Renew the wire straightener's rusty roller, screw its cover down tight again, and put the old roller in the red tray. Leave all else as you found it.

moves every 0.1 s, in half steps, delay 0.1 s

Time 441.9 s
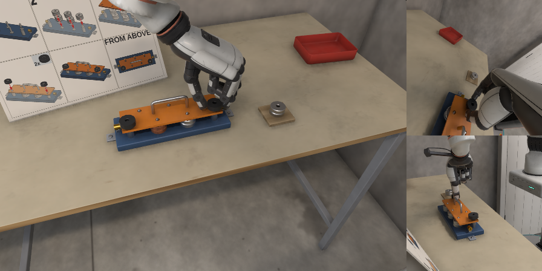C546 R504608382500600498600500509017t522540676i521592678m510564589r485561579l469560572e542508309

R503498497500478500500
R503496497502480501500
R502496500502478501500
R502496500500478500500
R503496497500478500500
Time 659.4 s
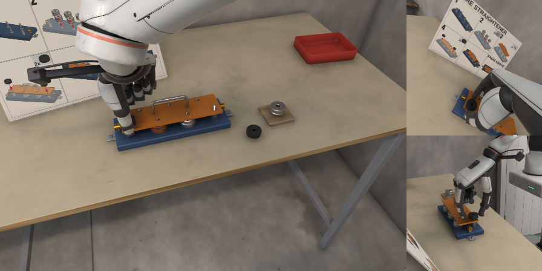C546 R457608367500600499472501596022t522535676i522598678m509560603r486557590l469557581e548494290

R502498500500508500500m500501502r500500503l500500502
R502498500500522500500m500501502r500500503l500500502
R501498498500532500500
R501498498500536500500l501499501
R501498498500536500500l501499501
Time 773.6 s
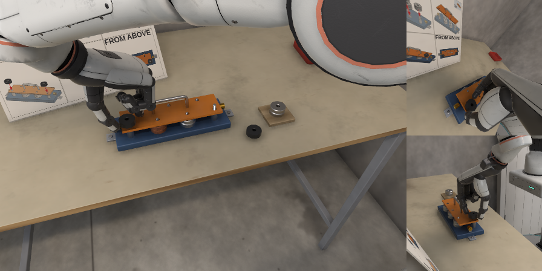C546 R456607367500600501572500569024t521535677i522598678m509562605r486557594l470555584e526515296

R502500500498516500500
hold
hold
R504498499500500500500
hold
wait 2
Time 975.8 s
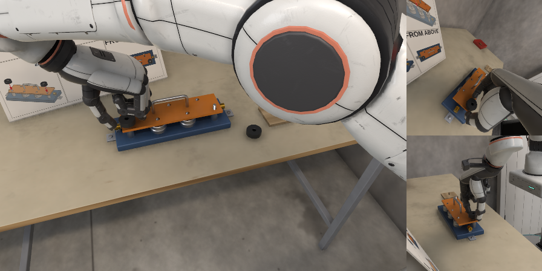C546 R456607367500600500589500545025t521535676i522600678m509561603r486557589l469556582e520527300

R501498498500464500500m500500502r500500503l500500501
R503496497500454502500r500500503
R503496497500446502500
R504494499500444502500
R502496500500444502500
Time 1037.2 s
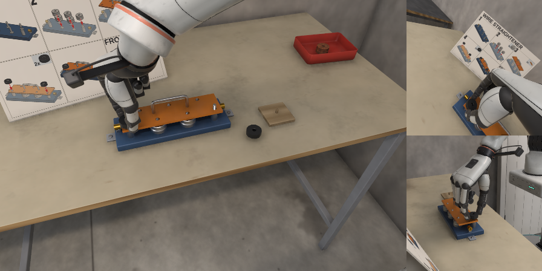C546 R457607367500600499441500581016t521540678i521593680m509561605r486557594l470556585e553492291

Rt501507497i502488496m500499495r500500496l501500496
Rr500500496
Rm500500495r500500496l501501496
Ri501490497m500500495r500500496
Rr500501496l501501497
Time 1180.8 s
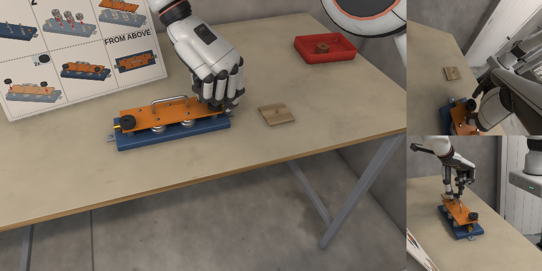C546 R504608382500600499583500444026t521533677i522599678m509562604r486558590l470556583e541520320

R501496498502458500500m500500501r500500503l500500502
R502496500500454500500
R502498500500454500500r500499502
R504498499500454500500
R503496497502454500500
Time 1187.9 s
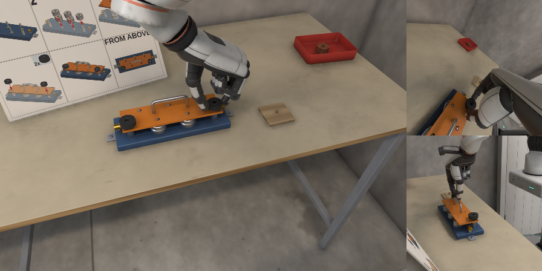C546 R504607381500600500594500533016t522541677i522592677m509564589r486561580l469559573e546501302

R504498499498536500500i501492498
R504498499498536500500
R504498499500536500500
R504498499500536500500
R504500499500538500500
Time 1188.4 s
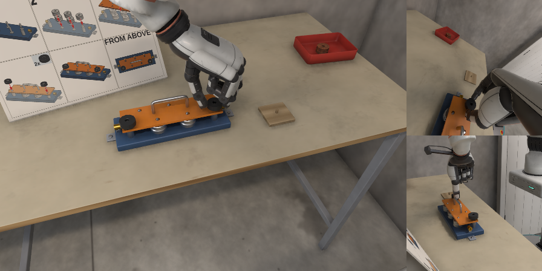C546 R504607381500600500600500499016t522541677i522592677m509564589r486561580l469559573e542508309

R506500499498536500500
R506498500498536500500
R504500501500536500500i500494499
R504500499500536500500
R504498499500534500500
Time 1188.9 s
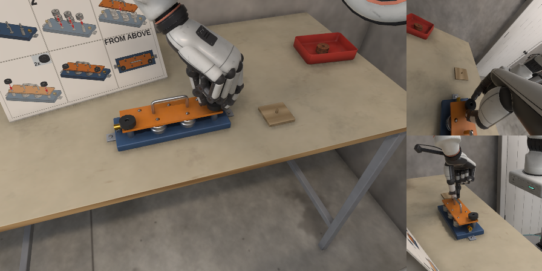C546 R504607382500600500594500465017t521540677i522591677m509564589r486561580l469559573e540516316

R506498500498532500500
R506498500498528500500
R506500499500520500500
R506498499500510500500t503512497
R506498499500504502500
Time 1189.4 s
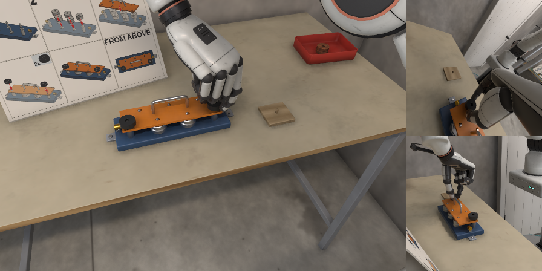C546 R504607382501600500581500442017t520540677i522591677m509564588r486561580l469559573e541521320

hold
hold
R502498500500500500500
hold
R504498499
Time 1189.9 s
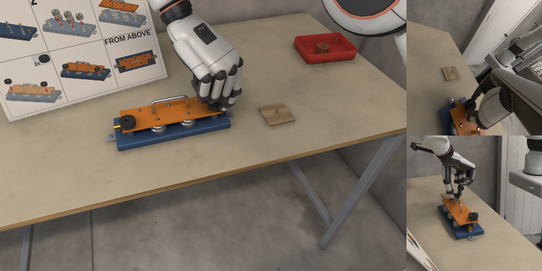C546 R504607382500600500579500439017t521539677i522591677m509564588r486561580l469559573e541521321

hold
Rt501510498i500496499
Rt500504499i500498499
Rt500499500i500501500
Rt500499500i500501500
Rt500499500i500502500
Rt500498500i500503500
Rt500495499i500505500m500499502r500499501l500499501
Rt501495500i500505501m500499508r501497504l500497504
Rm500497510r501496506l501496505
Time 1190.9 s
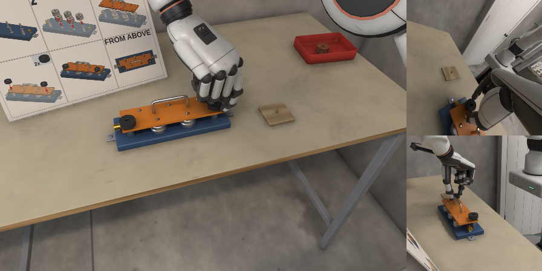C546 R504607382500600500579500439023t521536677i522595677m509564589r486561580l469559573e541521321

Rt500499500i500502500m500498511r500498508l501498507
Rt500501500m499499508
R504498499500496500500m499501506r499500503l501500503
R504498499500488500500m500501503r500500503l501500502
R503498497500478500500r500500503l500500503
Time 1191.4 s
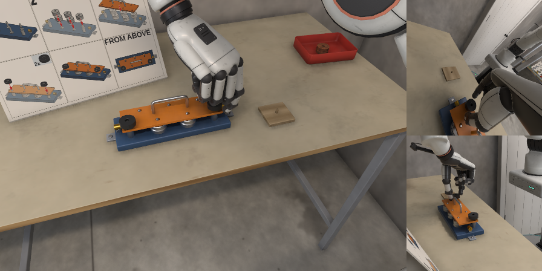C546 R505607382500600500580500440026t522533677i522600678m509561603r486557589l469556581e541521321

R501498498500470500500m500500501r500500503l500500503
R501498498500462500500r500500503
R504498499500456500500
R504496499500454500500
R501496498502454500500
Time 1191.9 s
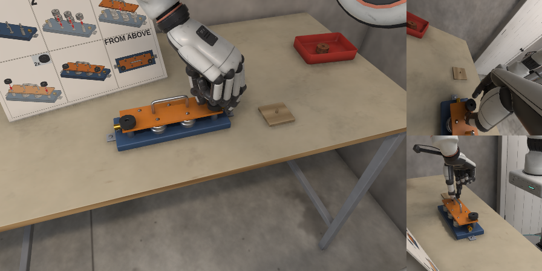C546 R504608382500600500593500463026t522533677i522600678m509562605r486557593l470555584e541515315

R501498498502454500500
R502498500502454500500
R502498500500452500500
R501496498500454500500
R503496497502454500500
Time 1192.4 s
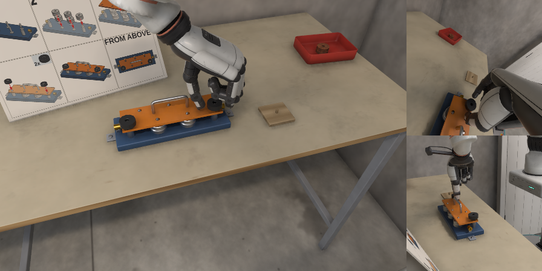C546 R504608381500600499599500512026t522533677i522600678m509562605r486557594l470555584e543506307

R504496499502456501500
R502498500502454501500
R502498500502454500500
R503498497500454500500
R503496497500454502500
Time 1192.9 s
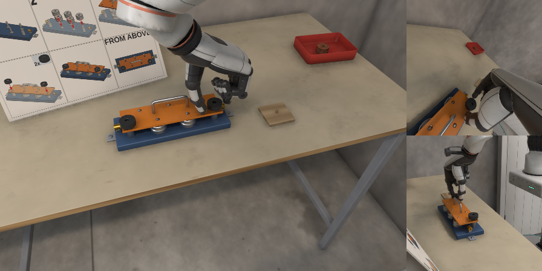C546 R504608381500600500587500550026t522533677i522600678m509562605r486557594l470555584e549498299

R504496499502454501500
R502496500502454501500
R502496500500454502500
R504496499500454502500
R504496499500454502500
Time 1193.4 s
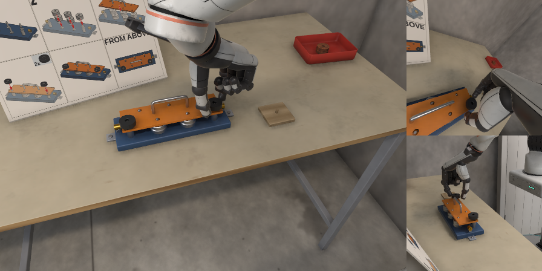C546 R504608381500600499553500585026t522533677i522600678m509562605r486557594l470555584e558491292

R504496499502454501500
R504496499502454501500
R504498499500454502500
R502498500500454502500
R502498501500456502500
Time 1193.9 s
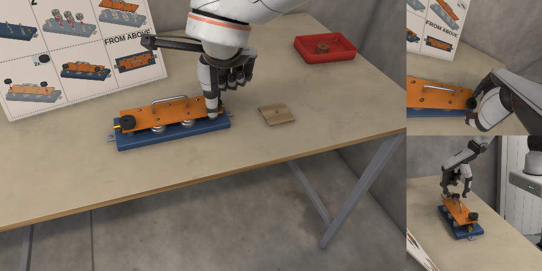C546 R504608380500600500511500599026t522533677i522600678m509562605r486557594l470555584e567486287

R504496501500460502500
R504496501500464502500
R504498501500474502500
R502498501500484502500
hold
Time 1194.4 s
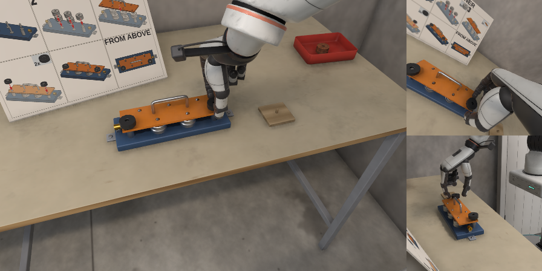C546 R505608380500600500475500597026t522533677i522600678m509562605r486557594l470555584e572484285

hold
hold
Rt499505500i499496500
Rt500511500i500491500
Rt500512500i500489500
Rt500510500
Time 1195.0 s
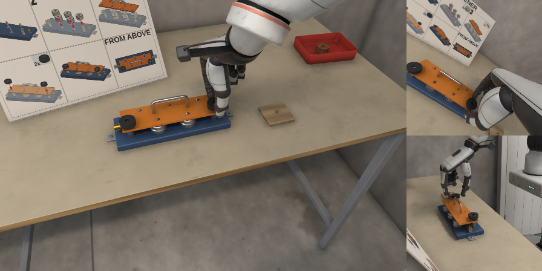C546 R505608381500600500473500596020t521538677i521596678m509562605r486557594l470555584e572484285

Rt500500499i500498499r500500499
Rt501504498i501494498m500500496r500500496l501501497
Rt501507497i502491497l501501496
Rm500500495r500500496
Rt501509498i501489498m500500495r500500496l501501496
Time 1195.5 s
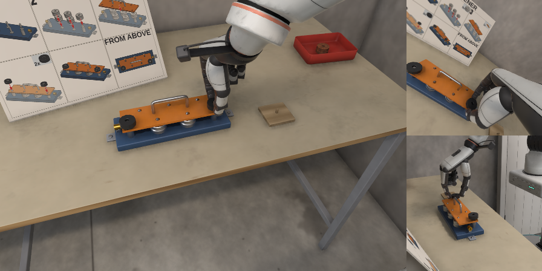C546 R505608381500600500473500596015t522542676i522594678m509562602r486557591l470556582e572484285

Rr500500496
Rm500500496r500501496l500501497
Rm500500496r499501496l500501497
hold
Rm500500496r499501496l500501497
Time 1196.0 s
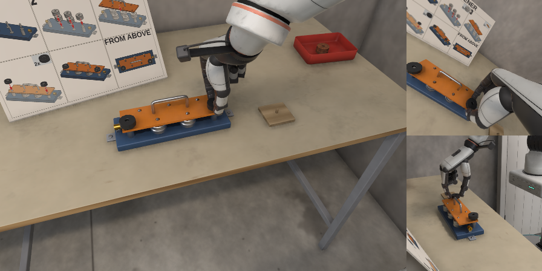C546 R505608381500600500473500596014t522542676i522594678m509562595r486558585l470558577e572484285

R503498497500504500500m500501496l500501497
R503498497498512500500
R501498498498520500500m500502498r500502498
R501498498500528500500
R501498498500534500500
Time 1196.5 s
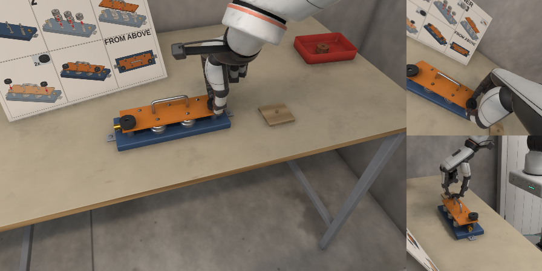C546 R505608381499600499481500598015t522543676i522594678m509563590r486559581l469559573e571484285

R501498498500536498500
R501498498500536498500
R501498498500536498500
R503496497500538500500
R501496498500538500500
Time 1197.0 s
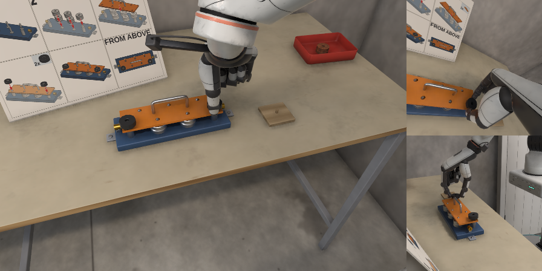C546 R505608381499600500514500599015t522543676i522594678m509564589r486560580l469559573e566486287

R501498498500538498500
R501498498500536498500
R503496497500536500500
R504498499500536500500
R502498500498534499500
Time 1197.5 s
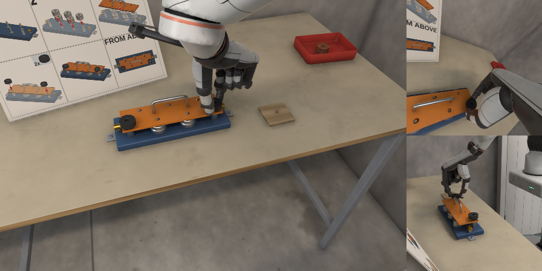C546 R504608381499600500544500590015t522543676i522594678m509564589r486560580l469559573e560489290

R504498499498534499500
R504498499500536500500
R503498497500536500500
R503498497498536499500t498509498i501490497r500501499
R504498499498536499500
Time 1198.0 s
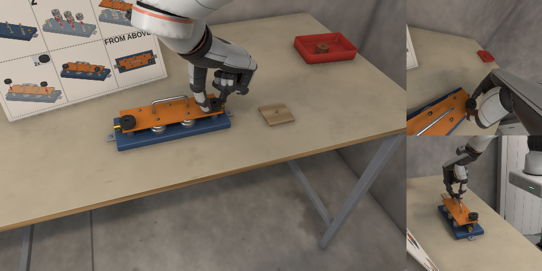C546 R504608381499600501574500567016t523542677i522593678m509564589r486560580l469559573e553494295

R504498499500536500500
R503498497500536500500
R503498497498536500500
R506498499498536500500
R506498499500536498500
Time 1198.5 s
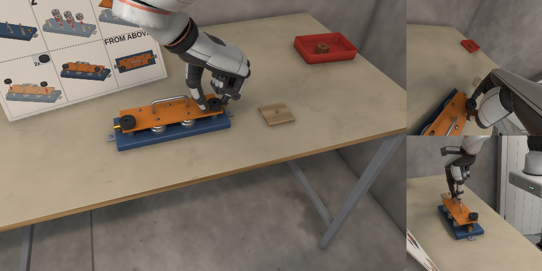C546 R504608381499600500593500538016t522541677i522593678m509564589r486561580l469559573e547500301

R503498497500536498500
R503498497498536500500
R506498499498536500500
R504498499500536500500
R503498497500536500500
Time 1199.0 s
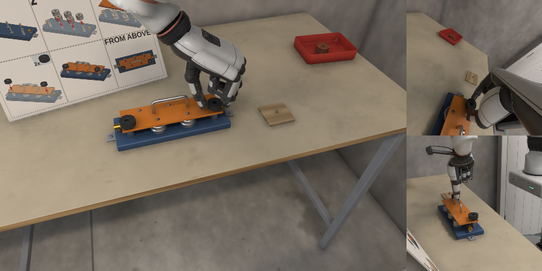C546 R504608382500600500600500504017t522540677i522592678m509564589r486561580l469559573e543507308

R503498497498536500500
R503498497498536500500
R503498497498536500500
R504498499500536500500
R506498499500536500500
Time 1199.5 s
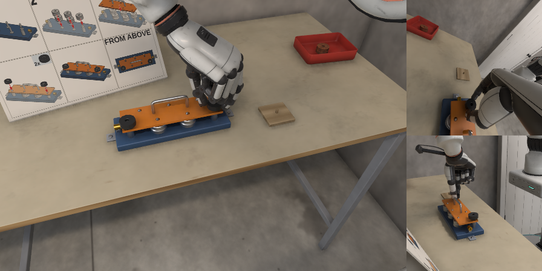C546 R504608382500600500595500470017t522540677i522592678m509564589r486561580l469559573e541515315

R506498499498534500500t500511497i500493498
R504498499498532500500
R504498499500526500500
R506498499500516500500
R504498499499508502500
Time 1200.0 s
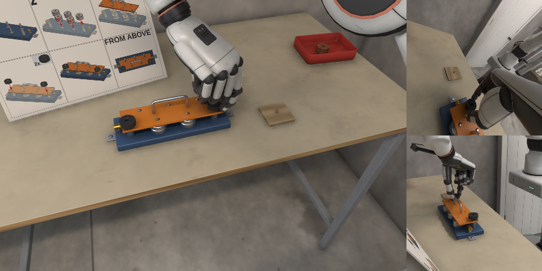C546 R504608382501600500582500443017t520539677i521591677m509564589r486561580l469559573e541520320

R504498499
R504498499500500500500
hold
hold
Rt501506499i501497500
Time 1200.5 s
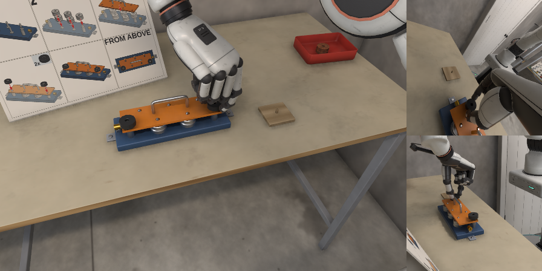C546 R504608382500600500580500439018t521539677i522592678m509564589r486561580l469559573e541521321

Rt500501500i500499500
Rt500499500i500501500
R506498499t500499500i500502500
Rt500498500i500502500
Rt500498500i500503500
Rt500495499i499504500m500500503r500498503l500499502
Rt501496499i500504500m500498510r500497509l500499505
R502498500t501498500m500497511r500499507l500498504
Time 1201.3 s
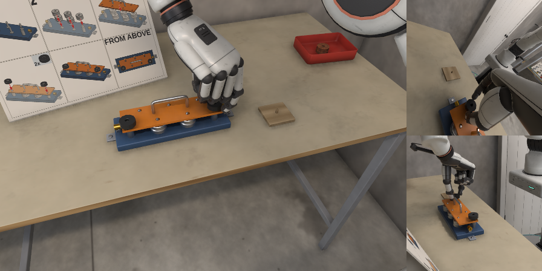C546 R505608382500600500580500440024t520535677i522596678m509564590r486560580l469559573e541521321

Ri500502500m500499504r500499504l501498507
R502498500500498500500m500500503r500500503
R501498498500494500500t500501500m500500503l500501504
R501496498500486500500m500499505r500500503l500500503
R502496500500474500500m499500503r500500503
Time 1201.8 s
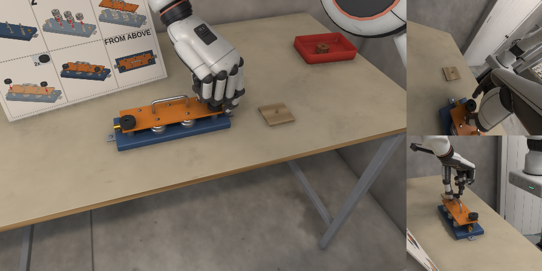C546 R505608382500600500581500441027t521533677i521600678m509562601r486558589l469556582e541521320

R502496500500464502500m499501503r500500503l501499502
R501498498500458502500
R503498497502456500500r500499502
R501498498502452500500
R502496500502452500500m500500501
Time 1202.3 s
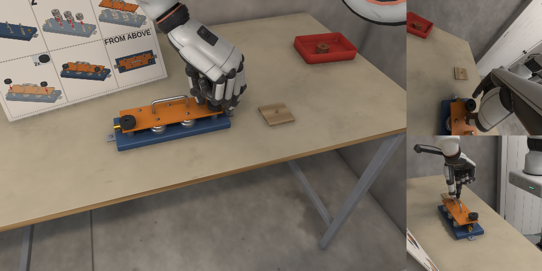C546 R504608382500600500596500471027t521533677i521600678m509562605r486558593l470556584e541514314

R502496500500454500500
R504496499500456500500
R504496499502454500500
R501496498502454500500
R501498498502454500500
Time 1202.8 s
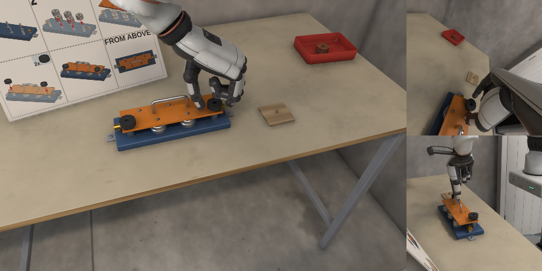C546 R504608382500600499599500516026t521533677i521600678m509561605r486557594l470556584e544505306

R504498499502454500500
R504496499500454500500
R501496498500454502500
R501498498502456501500
R504498499502454501500
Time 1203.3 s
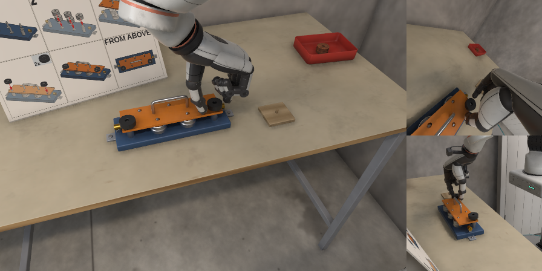C546 R504608381500600499582501557026t521533677i521600678m509561605r486557594l470556584e550497298

R504498499502454501500
R504496499500454502500
R503496497500454500500
R504496499500454500500
R502496500502454501500
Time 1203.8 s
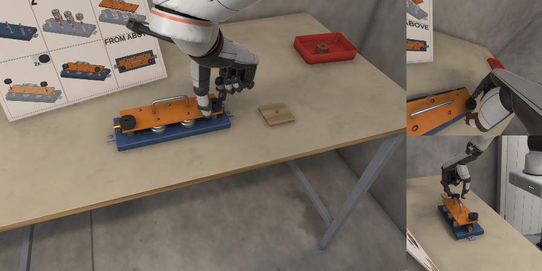C546 R504608381500600499549501587026t521533677i521600678m509561605r486557594l470556584e559490291

R502496500501456504500
R504496499500456502500
R504496501500454502500
R504496501500454502500
R504496499500456502500
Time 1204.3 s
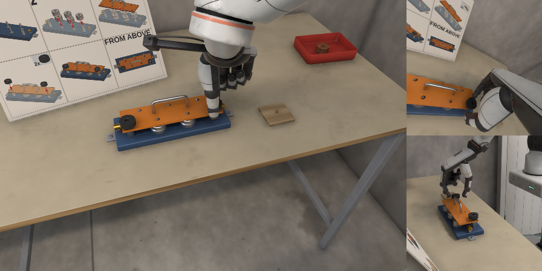C546 R505608380501600499507501600026t521533677i521600678m509561605r486557594l470556584e567486286

R502498500500462502500
R502498501500470502500
R504496501500480502500
R504496501500490502500
hold
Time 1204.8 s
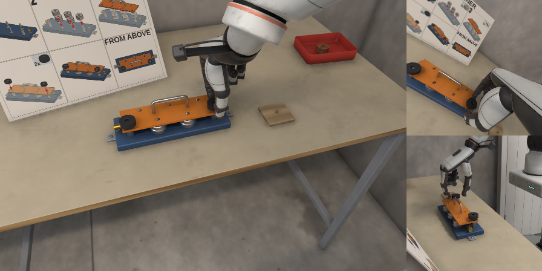C546 R505607380501600500474500597026t521533677i521600678m509561605r486557594l470556584e572484285

hold
hold
Rt500505500i500496500
Rt500511500i500491500
Rt500512500i500489500
Rt500507500i500496500
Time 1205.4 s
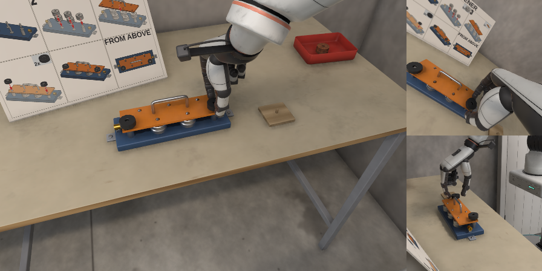C546 R505607381500600500473500596020t521538677i522597678m509561605r486557594l470556584e572484285

Rt500500499m500500499r500500499
Rt501503498i501494498m500500496r500500496l500500497
Rt501506497i501491497m500500495l501501496
Rm500500495r500500496
Rt500509498i501490498m500500495r500500496l501501496
